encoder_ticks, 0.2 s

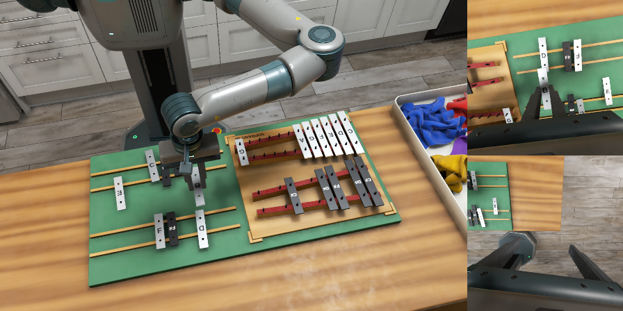R joints -16 134 28 111 132 -80 35, 480 -365 1141, 0 0 -100, 0 -100 0, 128. L joints 92 37 -91 105 91 -90 76, 596 171 903, 1 0 -100, 14 -99 0, 21. Torso joints 632. Base. Camera 1095 259 1727, -57 1 -82, 6 100 -3
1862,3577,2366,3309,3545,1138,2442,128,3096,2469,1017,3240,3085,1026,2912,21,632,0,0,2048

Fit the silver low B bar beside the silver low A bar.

1864,3579,2368,3304,3548,1132,2439,128,3109,2570,1012,3319,3098,1020,2889,0,628,0,0,2048
